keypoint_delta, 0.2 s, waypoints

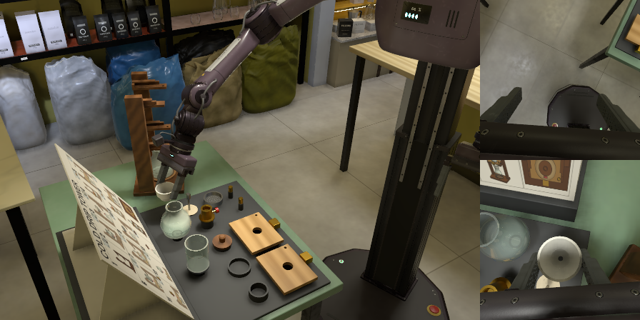R -214 775 1000, -34 87 -36, -72 0 69, 57. L 494 611 745, -22 94 -26, -77 -1 64, 110. Base. Camera 866, 0 56 83, 100 0 0

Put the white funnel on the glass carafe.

R519478512488499503500499500 L500500500501500500501500500 B500500500
